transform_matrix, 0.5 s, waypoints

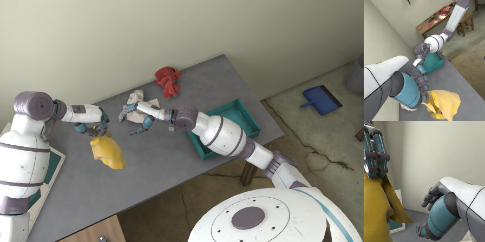R 773 52 968, 16 82 -55, 87 15 47, 46, tips 21 24 153, 30 91 155, 6 91 155. L 719 170 1104, 0 0 -100, 9 100 0, 0, tips 21 -54 151, 29 -71 154, 6 -68 153. Base. Camera 112 144 2007, 46 -24 -85, -51 -86 -4
right matrix: -0.472 0.867 0.158 0.773 0.556 0.154 0.817 0.052 0.684 0.474 -0.555 0.968; gripper: 0.046; thumb: 0.021 0.024 0.153; index: 0.030 0.091 0.155; middle: 0.006 0.091 0.155
left matrix: -0.996 0.086 0.004 0.719 0.086 0.996 -0.001 0.170 -0.004 0.000 -1.000 1.104; gripper: 0.000; thumb: 0.021 -0.054 0.151; index: 0.029 -0.071 0.154; middle: 0.006 -0.068 0.153
base: 0.000 0.000 0.000

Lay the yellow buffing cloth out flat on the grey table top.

right matrix: -0.384 0.899 0.210 0.782 0.489 0.005 0.872 0.078 0.783 0.438 -0.442 0.954; gripper: 0.045
left matrix: -0.996 0.086 0.003 0.718 0.086 0.996 -0.001 0.170 -0.004 -0.001 -1.000 1.104; thumb: 0.024 -0.071 0.144; index: 0.029 -0.057 0.148; middle: 0.007 -0.064 0.151
